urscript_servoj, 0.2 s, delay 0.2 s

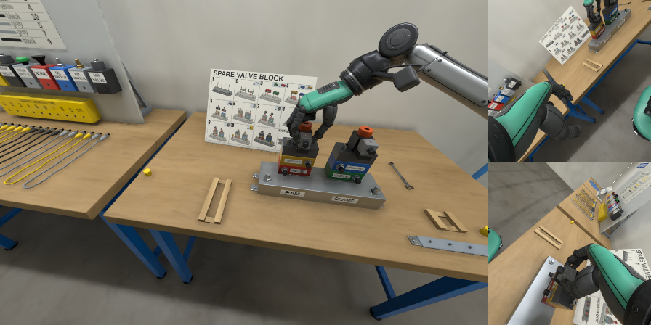R joints 98 61 -68 94 114 -79 -41, 530 -211 201, 3 1 -100, 26 97 2, 22, tips 17 29 124, 24 66 125, 6 66 125, -10 43 56, -22 42 51. L joints 99 124 -40 134 133 -84 -8, 269 330 302, -1 0 -100, -86 50 1, 55, tips 15 -12 124, 24 -81 125, 6 -82 126, -9 -40 66, -22 -39 59. Torso joints 176. Base. Camera 183 -10 429, 76 -10 -65, -11 -99 2
servoj([1.7145, 1.0622, -1.1788, 1.6464, 1.9822, -1.3819, -0.7111]) # right
rq_move(197) # right
set_thumb([0.017, 0.029, 0.124]) # right
set_index([0.024, 0.066, 0.125]) # right
set_middle([0.006, 0.066, 0.125]) # right
set_ring([-0.010, 0.043, 0.056]) # right
set_little([-0.022, 0.042, 0.051]) # right
servoj([1.7261, 2.1699, -0.7044, 2.3439, 2.3290, -1.4624, -0.1342]) # left
rq_move(110) # left
set_thumb([0.015, -0.012, 0.124]) # left
set_index([0.024, -0.081, 0.125]) # left
set_middle([0.006, -0.082, 0.126]) # left
set_ring([-0.009, -0.040, 0.066]) # left
set_little([-0.022, -0.039, 0.059]) # left
set_torso([0.176])
set_base([0.000, 0.000, 0.0000])

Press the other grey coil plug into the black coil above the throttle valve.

servoj([1.7066, 1.0681, -1.1778, 1.6407, 1.9827, -1.3808, -0.7247]) # right
rq_move(237) # right
set_thumb([0.019, 0.063, 0.109]) # right
set_index([0.021, 0.048, 0.118]) # right
set_middle([0.006, 0.050, 0.118]) # right
set_ring([-0.011, 0.042, 0.056]) # right
set_little([-0.021, 0.042, 0.051]) # right
servoj([1.7224, 2.1655, -0.7009, 2.3440, 2.3272, -1.4615, -0.1299]) # left
set_thumb([0.015, -0.011, 0.124]) # left
set_middle([0.006, -0.082, 0.125]) # left
set_ring([-0.009, -0.040, 0.065]) # left
set_base([0.000, 0.000, -0.0003])
